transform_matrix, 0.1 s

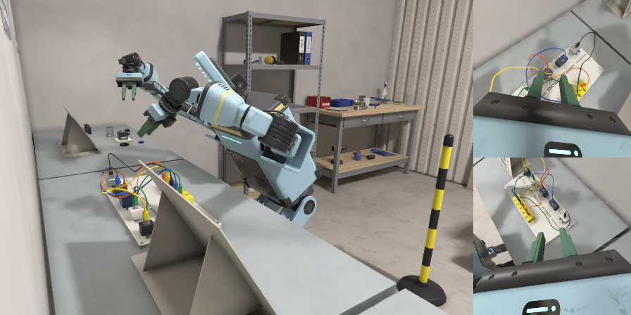R 536 -285 1218, 28 62 -74, 91 -41 0, 30. L 596 165 1145, 44 -58 -69, -80 -60 -1, 30. Base. Camera 892 1227 1354, -50 -82 -27, -86 52 1
right matrix: 0.305 0.912 0.275 0.536 0.671 -0.411 0.617 -0.285 0.676 -0.004 -0.737 1.218; gripper: 0.030
left matrix: 0.405 -0.802 0.439 0.596 -0.556 -0.597 -0.578 0.165 0.726 -0.010 -0.688 1.145; gripper: 0.030
base: 0.000 0.000 0.000

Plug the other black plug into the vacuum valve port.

right matrix: 0.308 0.910 0.277 0.536 0.670 -0.415 0.616 -0.286 0.675 -0.004 -0.737 1.217
left matrix: 0.372 -0.849 0.375 0.608 -0.608 -0.528 -0.593 0.221 0.702 -0.008 -0.712 1.161
